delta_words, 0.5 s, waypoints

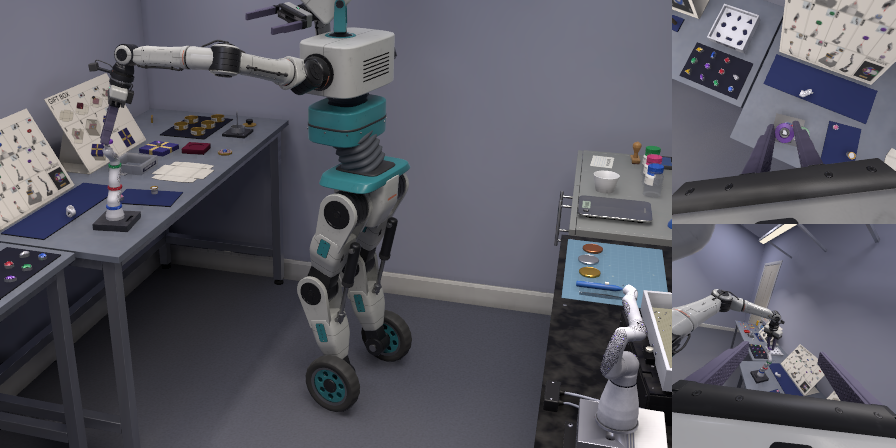R -244 497 2870, -75 7 -66, -66 -21 72, 128. L -685 763 2452, -33 94 -8, -25 0 97, 33. Base. Camera 1041, 0 39 92, 100 0 0

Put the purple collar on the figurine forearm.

L down 18 away 1 close 10 B500500500
